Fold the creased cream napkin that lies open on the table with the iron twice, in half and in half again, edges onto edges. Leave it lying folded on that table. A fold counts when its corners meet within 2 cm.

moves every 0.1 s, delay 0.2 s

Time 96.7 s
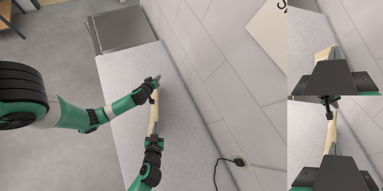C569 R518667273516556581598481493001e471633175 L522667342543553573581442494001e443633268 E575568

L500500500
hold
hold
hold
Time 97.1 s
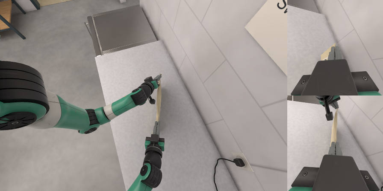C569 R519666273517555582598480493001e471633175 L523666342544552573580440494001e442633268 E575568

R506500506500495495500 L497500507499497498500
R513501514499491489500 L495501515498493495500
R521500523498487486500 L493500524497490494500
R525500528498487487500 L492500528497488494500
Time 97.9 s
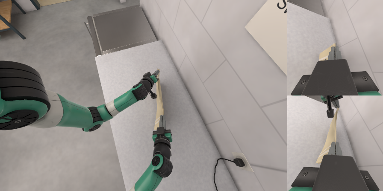C569 R526666282513554583593465508001e481630186 L520666351539551576575434506001e446633270 E575568

R525500530497489495500 L492500523499490497500
R518500525497491496500 L492500518499492498500
R502503511497494497500 L485503507499494500500
R483508498497496498500 L476508496498495501500
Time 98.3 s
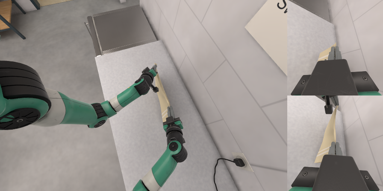C569 R537666296504555584586455525001e495622200 L516666361529551581569430519001e450632274 E575568

R465514488496499499500 L464514487498496503500
R456519484 L456519484498497505500
R451524482497501500500 L451524483498498506500
R450529481497501500500 L450529482498499506500
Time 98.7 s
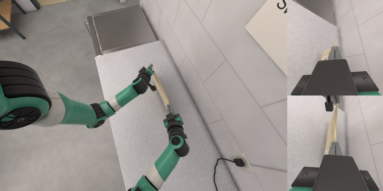C569 R534668297501558581583454532001e495621201 L509669361523553582568431525001e447632272 E575568

R450533482497501500500 L450533482498500506500
R451537482497501500500 L451536482498500506500
R452540482497501499500 L452540482498500506500
R453542483497501499500 L453542483497500505500
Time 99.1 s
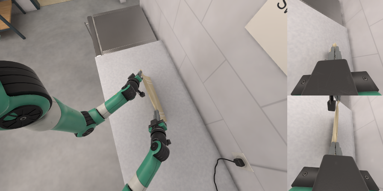C569 R516678290502561579583455533001e482628192 L491678355518556581572436528001e437633263 E575568

R456544483497501498500 L455544484497501504500
R459544485497502497500 L459543485497501504500
R464542486497502495500 L464542486497501504500
R469538488497502495500 L469538488496500503500
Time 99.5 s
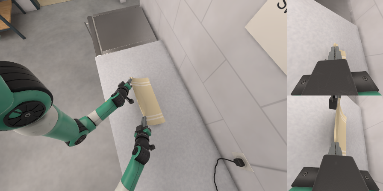C569 R500693284505564576583455533001e474631184 L474693349515560579576442529001e431632255 E575568

R475531491496502495500 L475531491496500503500
R481523494496503495500 L482522493496500503500
R488512497 L490512496
L496505499
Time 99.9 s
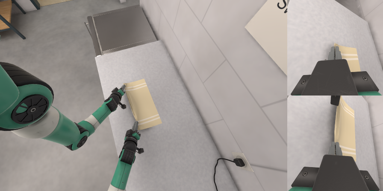C569 R489706279510566574582452532001e470632184 L464706344514563577578446531001e433631253 E575568

R499501499499500500500 L499502500
hold
hold
hold
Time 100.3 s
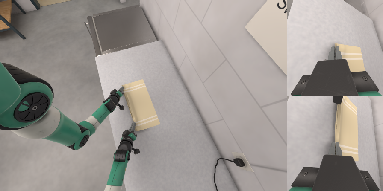C569 R485710278514568572580450532001e469631185 L460710343512565575579448532001e434632253 E575568

hold
hold
R499499500500501499514 L498499498499500500514
R497498499 L496498497
R491496497 L490497495
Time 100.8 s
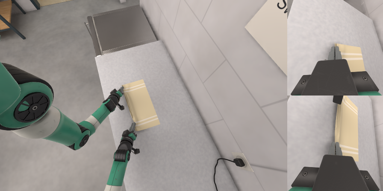C569 R485710278514568572580450532001e470631185 L460710343512565575579448532001e434632253 E575568

R487495495 L486495494
R487489496500501500500 L485489495
R490483496500501500514 L489482496500500500514
R497476496499502501500 L495478494499503502500
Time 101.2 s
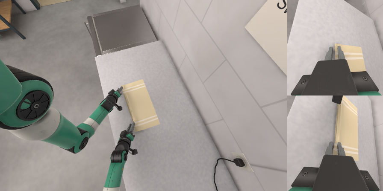C569 R482709277515568571580449531015e469632183 L456709341512566574579449533015e434631250 E575568

R503475493499503503500 L499477491498506505500
R507478492498504505500 L504482489498511509500
R508484491498504506500 L508489487497515511500
R507490491498504507500 L511496486497518511500
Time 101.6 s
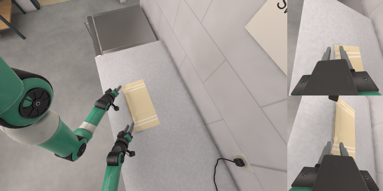C569 R481701275516570570582451530029e468633177 L455701338513568572583452530029e433629243 E575568

R506493492499504508500 L513500486497520510500
R506496493499504508500 L515502486497521509500
R505497494499503508500 L516502486497521509500
R504497495499503507500 L516503486498521508500
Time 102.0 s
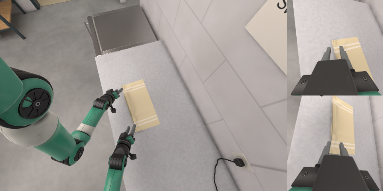C569 R483697272513572568587459527029e468633173 L458700334518572567592463515029e432628240 E575568

R504498495499502507500 L517503486499521507500
R504498496500502507500 L517503487500521507500
R504498496500502508500 L518502487500522506500
R503498497501503508500 L518502487501522505500
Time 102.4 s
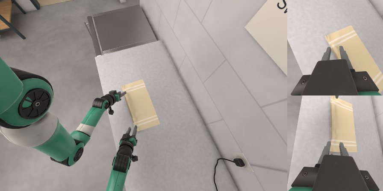C569 R485696270509574566591467524029e468633172 L464701329527576559596473491029e432628239 E575568

R503497498501503507500 L518501487501522504500
R503498498501502507500 L518501487502522504500
R503497498501502507500 L518500487503522503500
R504497499502502507500 L519499487504522503500
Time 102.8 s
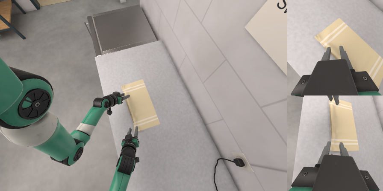C569 R486695269503574567595477521029e468633171 L471701324537578550590481462029e432628240 E575568

R503496499502502507500 L519499487504522502500
R504496499502502507500 L519498487505522501500
R504495500503502507500 L518497488506522501500
R505495500503502507500 L518496488506521500500
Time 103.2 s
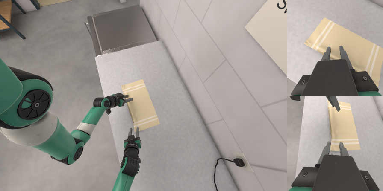C569 R487694269498573568597485518029e468633171 L478701320547578542577487438029e432628241 E575568

R504495501503502506500 L518496488507521500500
R505495501503502506500 L519495488508521499500
R505495501503502506500 L518494489508521498500
R505495500503502505500 L516494490508518498500
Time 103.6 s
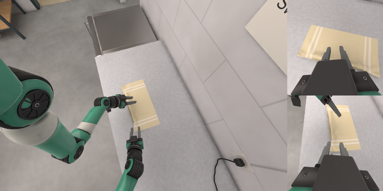C569 R489692269494570571599493515029e468633171 L484700315557575534558493419029e432628241 E575568

R504496501503502504500 L513495492507515498500
R503497500
L503499498502504499500
hold
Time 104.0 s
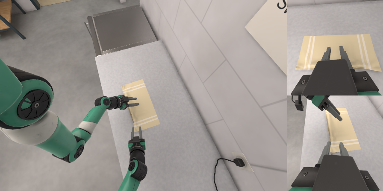C569 R491691269492567573599499512029e468633172 L490698312565571528539500408029e432629242 E575568

L500500500
hold
L501502500
L506515502499501500500
L510529504499502500500
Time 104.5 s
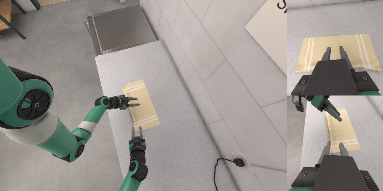C569 R491690269492567574599499512029e468633172 L490698312566570528538501407029e432629242 E575568

L513534505499502500500
L511530504499502501500
L506522502
L502516501
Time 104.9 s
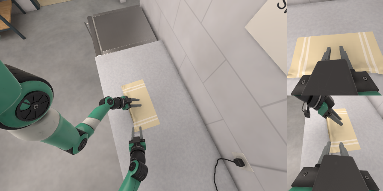C569 R491690269492567574599499512029e468633172 L493706313566570526536500407029e433631249 E575568

R500500500500500501500 L500510500
L500506500500500500490
hold
L500502499500500500490
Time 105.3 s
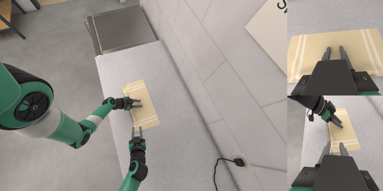C569 R491690269491567574599499512029e468633172 L495713314566571525535500406029e434632254 E575568

L500503499500500500490
L500503499500500500490
L499504499499500501495
L499504499499500501495
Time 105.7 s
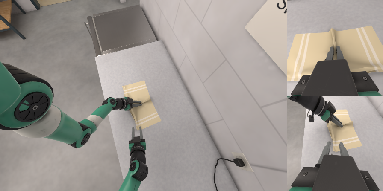C569 R491690269491567574599500512029e468633172 L495713314567570525535500406010e435632254 E575568

L499504499499500501495
L499503498500500501500
L499494498501500501500
L499483498503500502500
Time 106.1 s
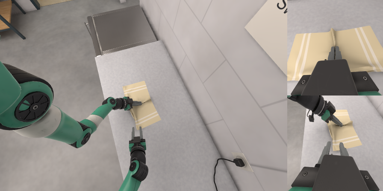C569 R491690269491567574599500512029e468633172 L495713314567570525535500406002e435632254 E575568

L500467498505500502500
L502456497507500502500
L503448494508500501500
L504444491508500501500
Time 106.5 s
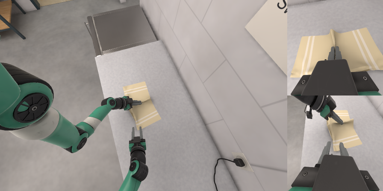C569 R491690269491567574599500512029e468633172 L495705313565571528535504406002e432631250 E575568

L505442487508501501500
L506443483509501502500
L507448482509501501500
L507453482509500500500
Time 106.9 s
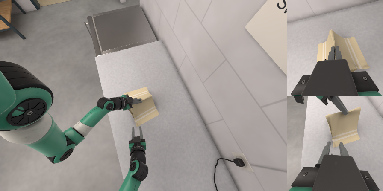C569 R491690269491567574599500512029e468633172 L496686310563570534534514407002e423627242 E575568

L506462485508500500500
L505470488507500500500
L504482493505500500500
hold
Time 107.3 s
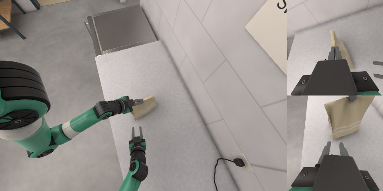C569 R491690269491567574599500512029e468633172 L498670304562567541534525409002e409624246 E575568

hold
L500500500500501499500
hold
hold
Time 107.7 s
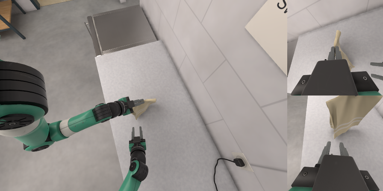C569 R491690269491567574599500512029e468633172 L499667302562565543534528410002e405623251 E575568

hold
hold
hold
hold
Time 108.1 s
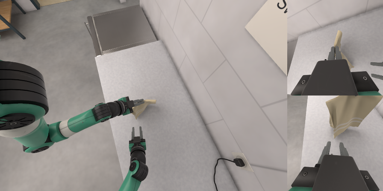C569 R491690269491567574599500512029e468633172 L499667302563565543533527410002e405623250 E575568

L496503511501499501500
L491508523502499502500
L487514537503499503500
L484519545503499503500
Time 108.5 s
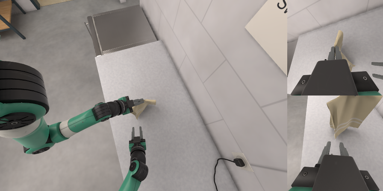C569 R491690269491567574599500512029e468633172 L498667304562565543533528410002e406623249 E575568

L483523551503499502500
L481527552502499502500
L481531553502499502500
L481535552501499502500
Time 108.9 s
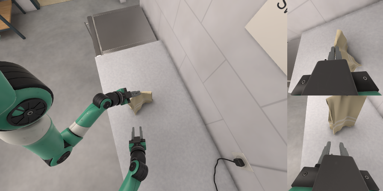C569 R491690269491567574599500512029e468633172 L493674318560566545533531411002e422626240 E575568

L481539550500499501500
L481542549498499501500
L482543546496499501500
L484542543495499501500
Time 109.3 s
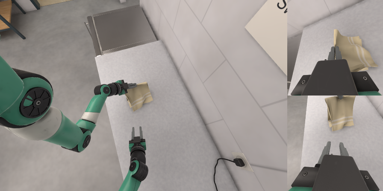C569 R491690269491567574599500512029e468633172 L486688339559566546534532412002e436631250 E575568

L486539537495500500500
L488535532494500500500
L490528525494500500500
L493521519493500500500
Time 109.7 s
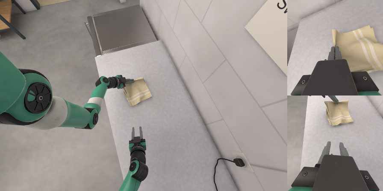C569 R491690269491567574599500512029e468633172 L480702354560568543534527410002e440633271 E575568

L495512510
hold
L499502500
hold
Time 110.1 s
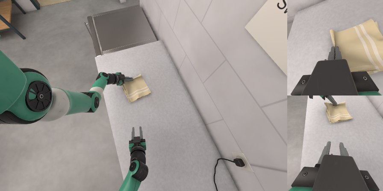C569 R491690269491567574599500512029e468633172 L477709360561570538534520408002e439630287 E575568

hold
hold
hold
L500499501500499500514
L500497502
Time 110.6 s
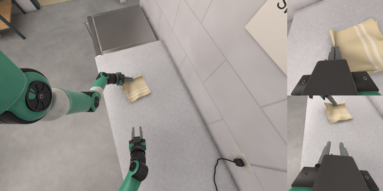C569 R491690269491567574599500512029e468633172 L477709360560570538534520408002e439630288 E575568

L498492504499500500500
L496485506500500500523
L490477513503496500500
L485472518506492500500
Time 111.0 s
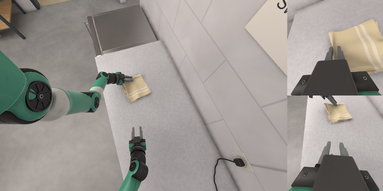C569 R491690269491567574599500512029e468633172 L477709360560570538535520408014e439630287 E575568

L478467517508487499500
L475464510509483497500
L475469494506480495500
L478476479503479492500
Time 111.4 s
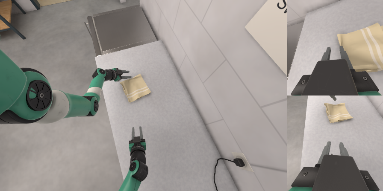C569 R491690269491567574599500512029e468633172 L472699366556568547542525413030e439631282 E575568

L483486464498480490500
L488494454495481488500
L493501447493483488500
L497505445491484487500
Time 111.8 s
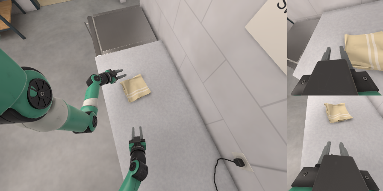C569 R491690269491567574599500512029e468633172 L465690362549562561561526425030e440633264 E575568

L500507448491486488500
L501507457492489490500
L501504473495493494500
hold
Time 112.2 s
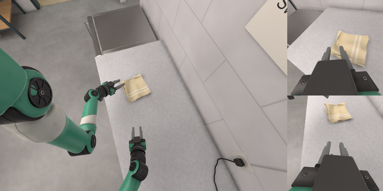C569 R491690269491567574599500512029e468633172 L462690341544561566580507440030e443630245 E575568

hold
hold
L507507492499505501484
L514515484498510502500
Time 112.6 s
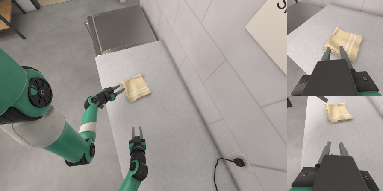C569 R491690269491567574599500512029e468633172 L463691334543562566584500445030e444628239 E575568

L522522475497516503500
L525525470497519503500
L524523470497519503500
L520521473498516502500
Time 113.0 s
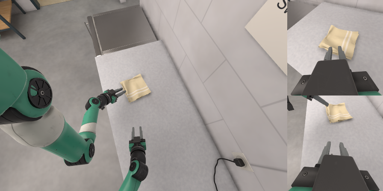C569 R491690269491567574599500512029e468633172 L467696330548564560578500437014e443628239 E575568

L512524483498510501500
L505529492
L501527498
L500520499
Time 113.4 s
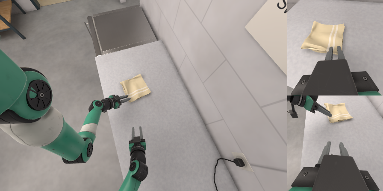C569 R491690269491567574599500512029e468633172 L474703321557567548565501424014e441629241 E575568

L499511500
L499502500
L499486500
L500474499499500501516
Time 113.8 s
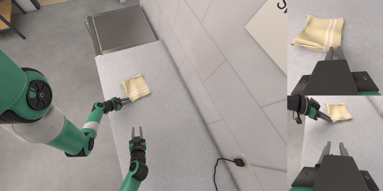C569 R491690269491567574599500512029e468633172 L475711320558567547563500422014e440630245 E575568

L500482497496499503500
L499499494492498505500
L497515494488495509500
L495520497487492512500
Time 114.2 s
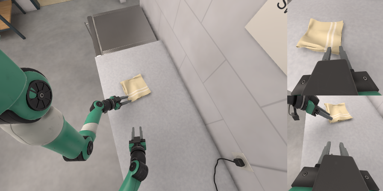C569 R491690269491567574599500512029e468633172 L475706320557569546563500423030e440629241 E575568

L498518505490488513500
L503512514495484513500
L516502524501482509500
L529493531507481504500
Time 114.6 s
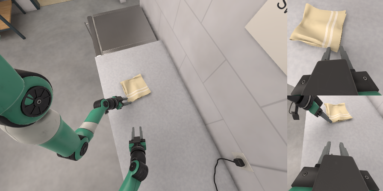C569 R491690269491567574599500512029e468633172 L474711318546580539568496427030e434630244 E575568

L543487532511482498500
L552482529512483494500
L558479525513484491500
L559477520513484489500
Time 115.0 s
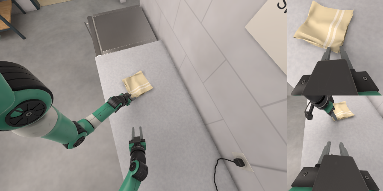C569 R491690269491567574599500512029e468633172 L482711328527582551584506446030e431632256 E575568

L552478516512486489500
L541481512509488491500
L525488507506492494500
L512494503
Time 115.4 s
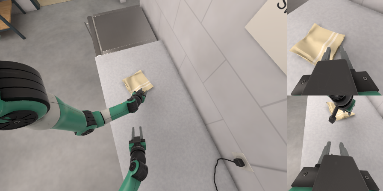C569 R491690269491567574599500512029e468633172 L502704336524569568593503463030e441633267 E575568

hold
hold
hold
L499500500
